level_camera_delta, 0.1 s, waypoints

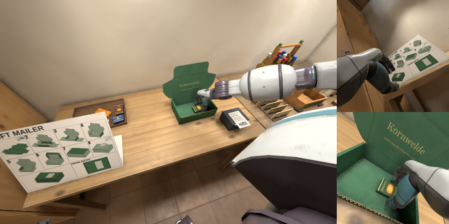R 221 628 593, 0 100 -1, -30 1 96, 71, tips 21 13 153, 30 103 154, 6 105 154. L -419 601 -35, -34 50 80, 19 86 -46, 44, tips 21 -26 153, 30 -90 155, 6 -90 155. Base. Head -35 49. Camera 1449, 0 76 65, 100 0 0

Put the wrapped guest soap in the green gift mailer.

R500470497500500501499t500500500i500500500m500498500 L500500499499500500501t500500500 B500499500 E503500
